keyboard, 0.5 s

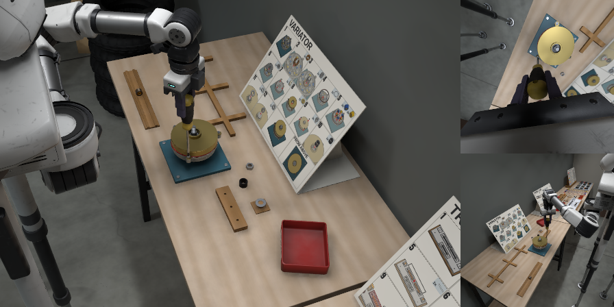R -84 899 1022, -1 100 0, 45 0 89, 31. Base. Camera 1982, 2 72 70, 100 -3 0

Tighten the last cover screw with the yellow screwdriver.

> d1 f1 w2 e63 x31
